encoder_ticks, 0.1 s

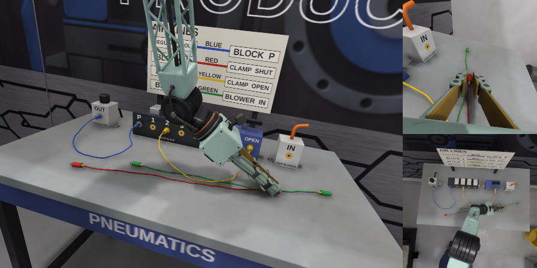R joints 15 62 99 79 -47 -24, 847 -477 890, 16 -79 -60, -98 -19 0, 16. Torso joints 228. Camera 270 -383 1241, 90 20 -38, 26 -96 11
2224,2753,3172,2943,1514,1780,16,228

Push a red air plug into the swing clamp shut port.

2224,2753,3172,2943,1514,1779,0,228
